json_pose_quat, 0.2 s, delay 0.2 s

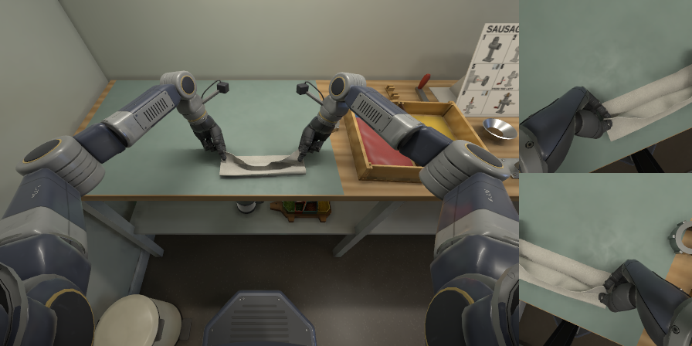R 544 -128 894, -66 37 -65, 70 0 -71, 0, tips 14 40 124, 17 54 126, 6 44 71, -10 41 62, -21 39 55. L 548 112 896, -66 -37 -65, -70 0 71, 0, tips 14 -41 124, 16 -55 126, 6 -44 70, -10 -42 61, -22 -40 55. Base. Head 0 55. Camera 107 0 1433, 57 0 -82, 0 -100 0
{"right": {"position": [0.544, -0.128, 0.894], "rotation": [0.394, -0.691, -0.589, 0.144], "gripper": 0.000, "thumb": [0.014, 0.040, 0.124], "index": [0.017, 0.054, 0.126], "middle": [0.006, 0.044, 0.071], "ring": [-0.010, 0.041, 0.062], "little": [-0.021, 0.039, 0.055]}, "left": {"position": [0.548, 0.112, 0.896], "rotation": [0.393, 0.692, -0.588, -0.144], "gripper": 0.000, "thumb": [0.014, -0.041, 0.124], "index": [0.016, -0.055, 0.126], "middle": [0.006, -0.044, 0.070], "ring": [-0.010, -0.042, 0.061], "little": [-0.022, -0.040, 0.055]}, "base": [0.000, 0.000, 0.000], "head": [0.000, 0.958]}

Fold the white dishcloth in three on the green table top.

{"right": {"position": [0.558, -0.130, 0.894], "rotation": [0.374, -0.696, -0.602, 0.120], "gripper": 0.007, "thumb": [0.015, 0.031, 0.124], "index": [0.015, 0.063, 0.125], "middle": [0.006, 0.044, 0.073], "ring": [-0.010, 0.041, 0.065], "little": [-0.021, 0.039, 0.058]}, "left": {"position": [0.561, 0.115, 0.896], "rotation": [0.370, 0.698, -0.601, -0.122], "gripper": 0.007, "thumb": [0.015, -0.030, 0.124], "index": [0.015, -0.062, 0.125], "middle": [0.006, -0.044, 0.074], "ring": [-0.010, -0.041, 0.064], "little": [-0.022, -0.040, 0.058]}}
